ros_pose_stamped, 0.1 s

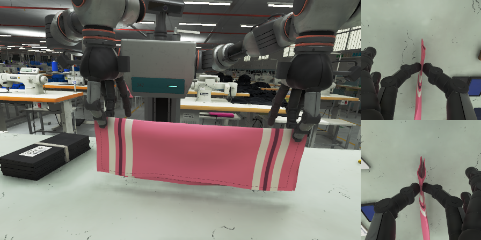R 701 -41 980, 0 0 -100, -100 9 0, 0, tips 0 -9 145, 23 78 145, 0 8 147, -23 78 145. L 730 355 980, -1 0 -100, 100 -9 -1, 0, tips 0 11 145, 23 -78 145, 0 -6 147, -23 -78 145. Camera 1113 127 1095, -97 -1 -26, -2 100 4
right_pose: {position: {x: 0.7012, y: -0.0406, z: 0.9802}, orientation: {x: 0.674, y: -0.739, z: -0.001, w: 0.002}}
right_gripper: {position: 0.0000}
right_thumb: {thumb_x: 0.0000, thumb_y: -0.0095, thumb_z: 0.1446}
right_index: {index_x: 0.0230, index_y: 0.0777, index_z: 0.1447}
right_middle: {middle_x: 0.0000, middle_y: 0.0076, middle_z: 0.1466}
right_ring: {ring_x: -0.0230, ring_y: 0.0777, ring_z: 0.1447}
left_pose: {position: {x: 0.7300, y: 0.3554, z: 0.9800}, orientation: {x: -0.740, y: -0.673, z: 0.003, w: 0.002}}
left_gripper: {position: 0.0000}
left_thumb: {thumb_x: 0.0000, thumb_y: 0.0113, thumb_z: 0.1450}
left_index: {index_x: 0.0230, index_y: -0.0778, index_z: 0.1449}
left_middle: {middle_x: 0.0000, middle_y: -0.0063, middle_z: 0.1470}
left_ring: {ring_x: -0.0230, ring_y: -0.0778, ring_z: 0.1450}

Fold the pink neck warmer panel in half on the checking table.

right_pose: {position: {x: 0.7012, y: -0.0410, z: 0.9800}, orientation: {x: 0.674, y: -0.739, z: -0.001, w: 0.001}}
right_thumb: {thumb_x: 0.0000, thumb_y: 0.0108, thumb_z: 0.1339}
right_index: {index_x: 0.0230, index_y: 0.0778, index_z: 0.1446}
right_middle: {middle_x: 0.0000, middle_y: -0.0225, middle_z: 0.1277}
right_ring: {ring_x: -0.0230, ring_y: 0.0778, ring_z: 0.1446}
left_pose: {position: {x: 0.7298, y: 0.3552, z: 0.9797}, orientation: {x: -0.740, y: -0.673, z: 0.004, w: 0.002}}
left_gripper: {position: 0.0002}
left_thumb: {thumb_x: 0.0000, thumb_y: -0.0098, thumb_z: 0.1334}
left_index: {index_x: 0.0230, index_y: -0.0784, index_z: 0.1449}
left_middle: {middle_x: 0.0000, middle_y: 0.0257, middle_z: 0.1262}
left_ring: {ring_x: -0.0230, ring_y: -0.0779, ring_z: 0.1449}
